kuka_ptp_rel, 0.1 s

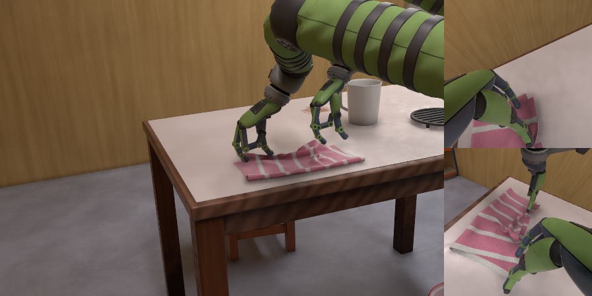R joints -26 65 -78 113 87 79 -130, 514 -356 29, -21 8 -97, 70 71 -10, 27, tips 16 11 146, 15 73 144, 6 33 81. L joints -18 78 37 72 -94 77 133, 660 -185 24, 5 -20 -98, -70 -71 11, 29, tips 16 -9 146, 16 -73 144, 6 -33 81. Torso joints 430. Camera 176 857 452, 46 -82 -33, -88 -47 -7

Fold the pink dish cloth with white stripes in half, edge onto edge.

R: PTP_REL {A1 0.05, A2 0.02, A3 0.07, A4 0.01, A5 0.05, A6 -0.05, A7 -0.05}
R: GRIP(28.6)
L: PTP_REL {A1 -0.28, A2 0.33, A3 -0.03, A4 -0.94, A5 0.12, A6 -0.01, A7 -0.52}
L: GRIP(30.3)
